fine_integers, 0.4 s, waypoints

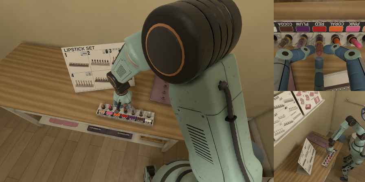R 374 259 112, 1 -1 -100, 70 71 0, 20, tips 0 -19 146, 16 8 145, -15 8 146. Base. Head -3 56. Camera 41 207 746, 56 -3 -83, -5 -100 0
37404,25876,11197,11904,28917,-62,2024,0,-1868,14570,1609,843,14538,-1548,822,14618,0,0,0,-490,9775

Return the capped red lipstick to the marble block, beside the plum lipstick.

45738,13661,12881,11906,28918,-63,1992,0,-1851,14561,1598,826,14526,-1541,804,14607,0,-9,0,-496,9778
